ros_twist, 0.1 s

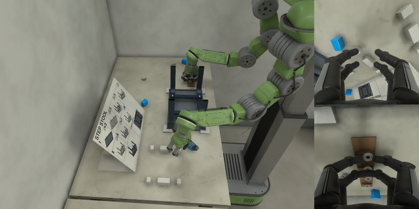R 396 -304 869, 0 -24 -97, 100 1 0, 18, tips 18 -14 130, 18 20 130, -18 6 130, -18 -6 130. L 469 325 942, 13 -11 -99, 67 74 0, 37, tips 18 26 146, 18 -27 146, -18 -26 146, -18 27 146. Base. Camera 477 947 1874, 9 -70 -71, -99 -9 -4

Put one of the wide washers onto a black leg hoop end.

right_twist: {linear: {x: 0.067, y: -0.009, z: 0.152}, angular: {x: 0.09, y: 0.01, z: -0.31}}
right_gripper: {position: 0.003}
right_thumb: {thumb_x: 0.000, thumb_y: 0.000, thumb_z: 0.000}
right_index: {index_x: 0.000, index_y: 0.000, index_z: 0.000}
right_middle: {middle_x: 0.000, middle_y: 0.000, middle_z: 0.000}
right_ring: {ring_x: 0.000, ring_y: 0.000, ring_z: 0.000}
left_twist: {linear: {x: 0.000, y: 0.000, z: 0.000}, angular: {x: 0.00, y: 0.00, z: 0.00}}
left_gripper: {position: 0.037}
left_thumb: {thumb_x: 0.000, thumb_y: 0.000, thumb_z: 0.000}
left_index: {index_x: 0.000, index_y: 0.000, index_z: 0.000}
left_middle: {middle_x: 0.000, middle_y: 0.000, middle_z: 0.000}
left_ring: {ring_x: 0.000, ring_y: 0.000, ring_z: 0.000}
cmd_vel: {linear: {x: 0.000, y: 0.000}, angular: {z: 0.00}}
